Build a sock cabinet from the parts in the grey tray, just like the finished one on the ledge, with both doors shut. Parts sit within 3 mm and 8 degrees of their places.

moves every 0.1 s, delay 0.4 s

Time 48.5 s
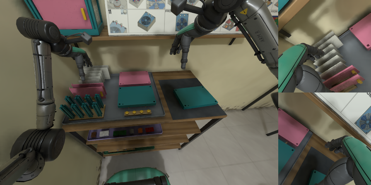C547 R537544340500600500490500600096t515488623i521606624m504606625r487607622l472604602e601543281 L434564346500600500510500400096t515512623i521394624m504394625r487393622l472396602e422579269 E494539

hold
E507490
E524465
E547430
E569398
E582380
E582380
E569400
E545434
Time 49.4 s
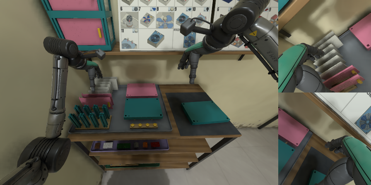C531 R558551327500600500510500600096t515488623i521606624m504606625r487607622l472604602e609550257 L458571352500600500490500400096t515512623i521394624m504394625r487393622l472396602e432586279 E505523

hold
hold
hold
hold
hold
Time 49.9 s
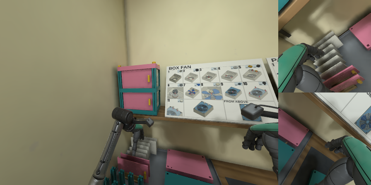C506 R584562304500600500537500593096t515488623i521606624m504606625r487607622l472604602e614561222 L495582356500600500463500407096t515512623i521394624m504394625r487393622l472396602e450598293 E522498

hold
E499501
E488516
E467545
E441580
E421607
E413618
E420608
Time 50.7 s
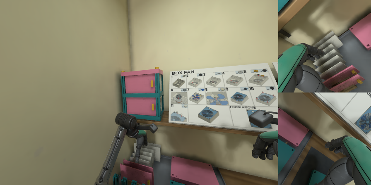C507 R583562305500600500536500593096t515488623i521606624m504606625r487607622l472604602e614561224 L493582356500600500464500407096t515512623i521394624m504394625r487393622l472396602e449597292 E521500

E441580
hold
hold
hold
hold
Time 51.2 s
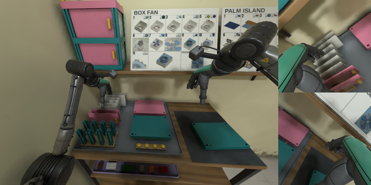C538 R546547335500600500498500600096t515488623i521606624m504606625r487607622l472604602e605547271 L443568348500600500502500400096t515512623i521394624m504394625r487393622l472396602e426583272 E499530

hold
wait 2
L499499500
L496499501502498501500
L490497502505495503500e489501495
L483495503509491505500e480500491
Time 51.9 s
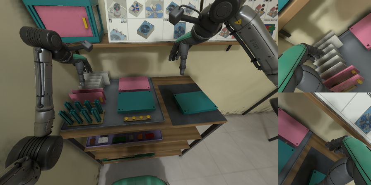C544 R536545340500600500490500599096t515488623i521606624m504606625r487607622l472604602e601544281 L434565345500600500510500401096t515512623i521394624m504394625r487393622l472396602e422581268 E494536

L477492504512488507500e473499487
L474489505516488508500e468498483
L499500500500500500500
hold
hold
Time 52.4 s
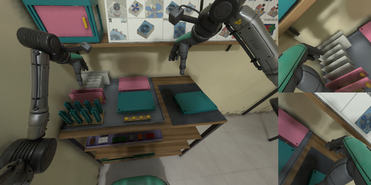C544 R536545340500600500490500599096t515488623i521606624m504606625r487607622l472604602e600544281 L428563346494599510520511403096t515512623i521394624m504394625r487393622l472396602e416581265 E494536

L499500499
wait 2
B500496500
B500488500
B500477500
B500466500
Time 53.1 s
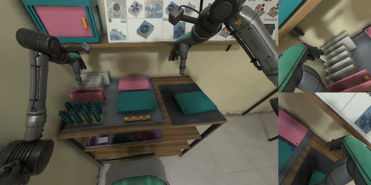C544 R536545340500600500490500599096t515488623i521606624m504606625r487607622l472604602e600544281 L428563346494599510520512403096t515512623i521394624m504394625r487393622l472396602e416581265 E494536

B500457500
B500449500
B500444500
B500441500
B500441500
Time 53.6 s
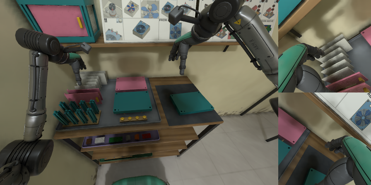C544 R536545340500600500490500599096t515488623i521606624m504606625r487607622l472604602e601544281 L428563346494599510520511403096t515512623i521394624m504394625r487393622l472396602e416581265 E494536

B500441500
B500445500
B500451500
B500460500
B500469500
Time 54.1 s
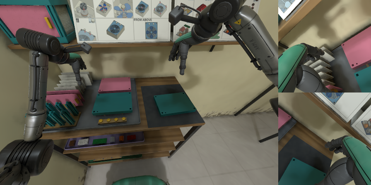C544 R536545340500600500490500599096t515488623i521606624m504606625r487607622l472604602e603544281 L428563346494599510520511403096t515512623i521394624m504394625r487393622l472396602e419581265 E494536

B500480500
hold
hold
hold
hold
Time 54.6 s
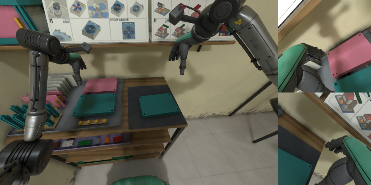C544 R536545340500600500490500599096t515488623i521606624m504606625r487607622l472604602e601544281 L428563346493599510520511403096t515512623i521394624m504394625r487393622l472396602e416581265 E494536

hold
hold
hold
hold
L499500499502500500500
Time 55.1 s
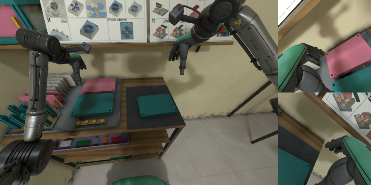C544 R536545340500600500490500599096t515488623i521606624m504606625r487607622l472604602e601544281 L428563346494599510520511403096t515512623i521394624m504394625r487393622l472396602e416581265 E494536

L500501499504501501500
L500503499507502503500
L499505498511503505500
L499507497514504506500
L498508497516505506500
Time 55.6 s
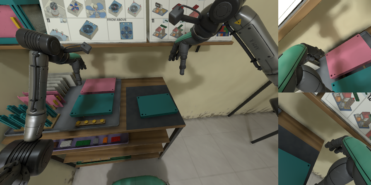C544 R536545340500600500490500599096t515488623i521606624m504606625r487607622l472604602e601544281 L428563346493599513520514403096t515512623i521394624m504394625r487393622l472396602e416582264 E494536

L498508497517505506500
L498508497517505506500
L498509497517505506500
L498509498518505507500
L498509498518505507500
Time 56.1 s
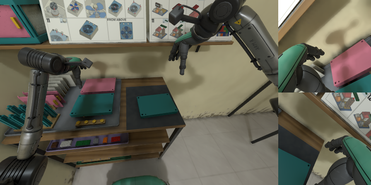C544 R536545340500600500490500599096t515488623i521606624m504606625r487607622l472604602e601544281 L427566346486593534511536407096t515512623i521394624m504394625r487393622l472396602e412590249 E494536

L498509498517505507500
L498509497517505506500
L498509497518505506500
L500506493518505505500
L503503488518506504500
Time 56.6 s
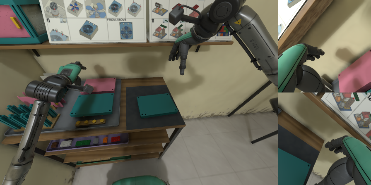C544 R536545340500600500490500599096t515488623i521606624m504606625r487607622l472604602e601544281 L426570346481576562498563422096t515512623i521394624m504394625r487393622l472396602e409596229 E494536

L508498480518506503500
L511494474518506502500
L513491470518506500500
L514489469518507499500
L514489468518507499500
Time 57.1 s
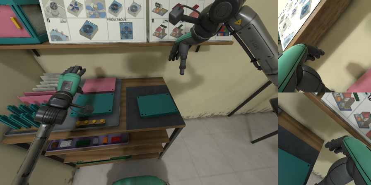C544 R536545340500600500490500599096t515488623i521606624m504606625r487607622l472604602e601544281 L427571342483548586484585450096t515512623i521394624m504394625r487393622l472396602e414599211 E494536

L514488468518506500500
L515489468518506500500
L515489469519507499500
L514489469519507499500
L513490468518507499500e506492483
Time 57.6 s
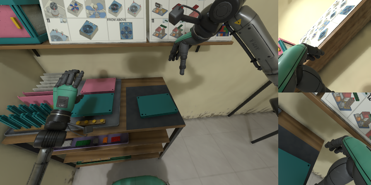C544 R536545340500600500490500599096t515488623i521606624m504606625r487607622l472604602e601544281 L434566327493521597480595478096t515512623i521394624m504394625r487393622l472396602e430599193 E494536

L512494464515506498500e494489478
L510499461513506498500e487485474
L508505457510505497500e482479470
L507508453508505496500e483473467
L506512450506504496500e492470465
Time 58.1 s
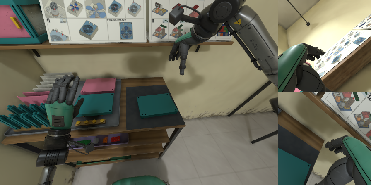C544 R536545340500600500490500599096t515488623i521606624m504606625r487607622l472604602e601544281 L442559308505487599480597514096t515512623i521394624m504394625r487393622l472396602e437595182 E494536

L505513449506504496500
L504517452504504497500
L503519458502503497500
L501513475500502498500
L500505491
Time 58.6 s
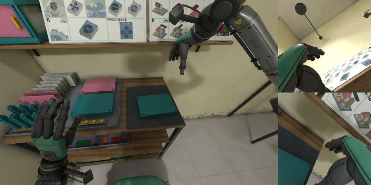C544 R536545340500600500490500599096t515488623i521606624m504606625r487607622l472604602e601544281 L446562286511474596487595527096t515512623i521394624m504394625r487393622l472396602e432581164 E494536

L500501500
hold
hold
hold
L499516491496500500500e488490495
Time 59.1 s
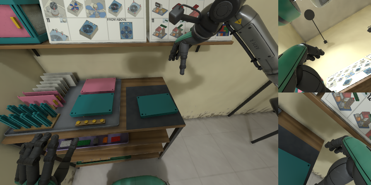C544 R536545340500600500490500599096t515488623i521606624m504606625r487607622l472604602e601544281 L447568271513472595491595530096t515512623i521394624m504394625r487393622l472396602e432573158 E494536

L498532482490499499500e486482491
L496544481485498500500
L495548485483497500500
L495550488482497501500
L495551488481498501500
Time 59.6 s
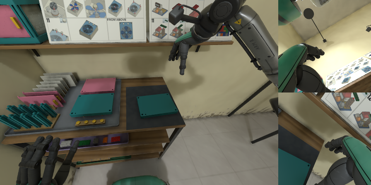C544 R536545340500600500490500599096t515488623i521606624m504606625r487607622l472604602e601544281 L446576267513480597491597521096t515512623i521394624m504394625r487393622l472396602e429570156 E494536

L495551488481498501500
L495550488481497501500
L495550488481497501500
L496549488481497501500
L496549489481497501500
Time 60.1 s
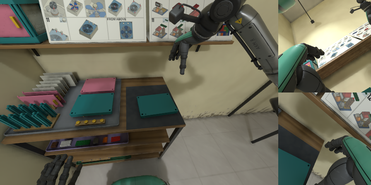C544 R536545340500600500490500599096t515488623i521606624m504606625r487607622l472604602e601544281 L443604261508512599489599489096t515512623i521394624m504394625r487393622l472396602e429564153 E494536

L495550490481497501500
L495550490481497500500
L495550489481497500500
L495549487481497501500
L495547486481498501500
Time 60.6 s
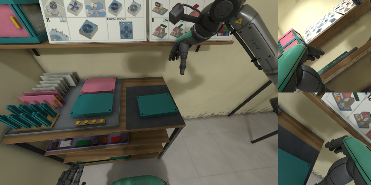C544 R536545340500600500490500599096t515488623i521606624m504606625r487607622l472604602e600544281 L441628255503541591489591460096t515512623i521394624m504394625r487393622l472396602e431565153 E494536

L495544485481498501500e494502503
L496541483480497501500e493501502
L496539480480497501500e498500500
L497538479480497500500
L497536479481498500500
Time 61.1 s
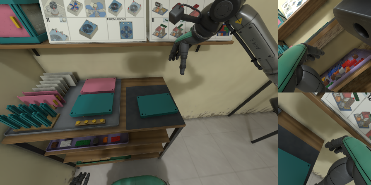C544 R536545340500600500490500599096t515488623i521606624m504606625r487607622l472604602e600544281 L438655248499568573491573432096t515512623i521394624m504394625r487393622l472396602e432568154 E494536

L497536479481498500500
L497536479481497501500
L497536479480497501500
L497537479480497500500
L497537479481498500500
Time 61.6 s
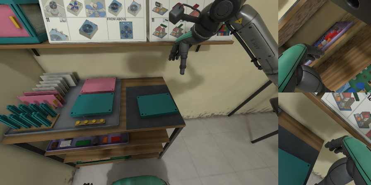C544 R536545340500600500490500599096t515488623i521606624m504606625r487607622l472604602e601544281 L436677235496590542495542410096t515512623i521394624m504394625r487393622l472396602e432569155 E494536

L497533481483498500500
L497527484486498501500
L498519489490498501500
L500512493493499500500
L500505497
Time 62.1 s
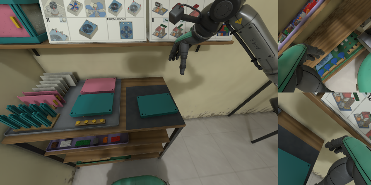C544 R536545340500600500490500599096t515488623i521606624m504606625r487607622l472604602e601544281 L434695224494599514498514401096t515512623i521394624m504394625r487393622l472396602e435575158 E494536

hold
hold
hold
L500500500
B500505500
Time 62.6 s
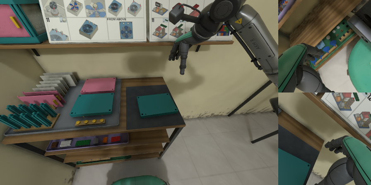C544 R536545340500600500490500599096t515488623i521606624m504606625r487607622l472604602e601544281 L434700221493600503500503400096t515512623i521394624m504394625r487393622l472396602e437577160 E494536

B499514500
B498525500
B497535500
B496543500
B495549500
B495554500
B496556500
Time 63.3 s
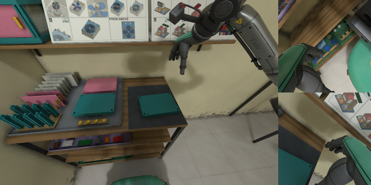C544 R536545340500600500490500599096t515488623i521606624m504606625r487607622l472604602e600544281 L433700221493600503500503400096t515512623i521394624m504394625r487393622l472396602e436577160 E494536

B496556500
B496554500
B495550500
B496543501
B496535500
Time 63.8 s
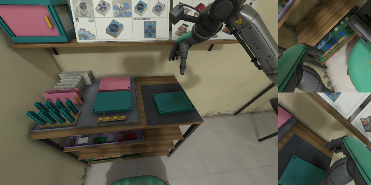C544 R536545340500600500490500599096t515488623i521606624m504606625r487607622l472604602e601544281 L434701221493600503500503400096t515512623i521394624m504394625r487393622l472396602e437577160 E494536

B495526500
B496514501
hold
hold
hold
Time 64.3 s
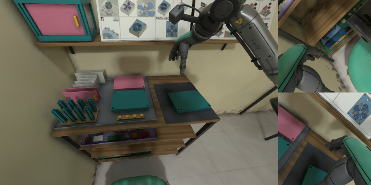C545 R537545340500600499490501599096t515488623i521606624m504606625r487607622l472604602e600544279 L435701220494600503500503400096t515512623i521394624m504394625r487393622l472396602e437577158 E494536

hold
hold
hold
hold
hold
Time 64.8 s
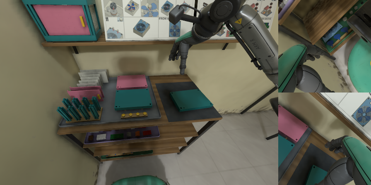C544 R536545340500600500490500600096t515488623i521606624m504606625r487607622l472604602e600544280 L434700220493600503500503400096t515512623i521394624m504394625r487393622l472396602e436577159 E494536

hold
hold
hold
Rr500499500
Ri501500500m501500500r500482501l500495503
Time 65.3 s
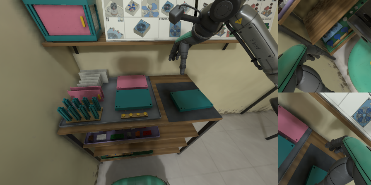C544 R536545340500600500490500599096t515488623i521606624m504606625r487607622l472604602e600544281 L434700221493600503500503400096t515512623i521394624m504394625r487393622l472396602e436577160 E494536

Ri502500500r501452490l503467506
Ri502500500m502500500r502438461l507440489
Rr502457450l507443460
Rl502472455
Rr501498481
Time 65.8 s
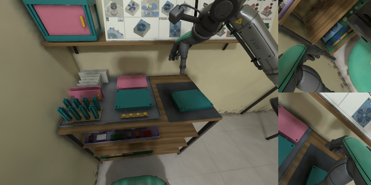C544 R536545340500600500490500599096t515488623i522605624m505606625r488583622l473593607e600544281 L434700221493600503500503400096t515512623i521394624m504394625r487393622l472396602e437577160 E494536

Rl500502489
Rt500502501i500495501m500498500r500500495
R496501499500500501500t500507501i500489501m500492500
R492504498500500502500t500511501i501486501m500488500
R483508496499500505500t500513501i501488500m500488500
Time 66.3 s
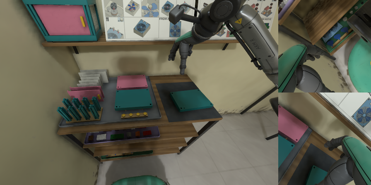C544 R536545340500600500490500599096t515488623i523606624m506606625r490540569l478539563e601544281 L434700221493600503500503400096t515512623i521394624m504394625r487393622l472396602e437577160 E494536

R474512494499500507500t500512500i500489500m500488500
R465515492499500510500t500512500i500489500m500488500
R458517491499500512500t500512500i500488500m500488500
R456520490499500512500t500512500i500488500m500488500
R455521490499500512500t500511500i500495500m500488500
